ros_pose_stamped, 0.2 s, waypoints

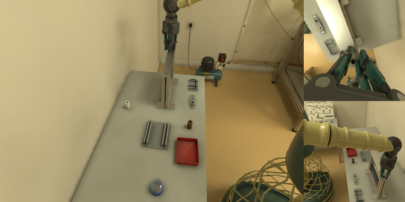R 805 -436 260, 1 0 -100, 89 -45 1, 19. Base. Camera 530 510 799, 28 -65 -71, -93 -36 -3
pose: {position: {x: 0.8053, y: -0.4361, z: 0.2599}, orientation: {x: 0.851, y: 0.526, z: 0.001, w: 0.003}}
gripper: {position: 0.0186}
base: {forward: 0.0000, left: 0.0000, turn_left: 0.000}

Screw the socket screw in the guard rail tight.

pose: {position: {x: 0.7986, y: -0.4360, z: 0.2596}, orientation: {x: 0.699, y: 0.715, z: 0.002, w: 0.002}}
base: {forward: 0.0002, left: 0.0000, turn_left: 0.000}
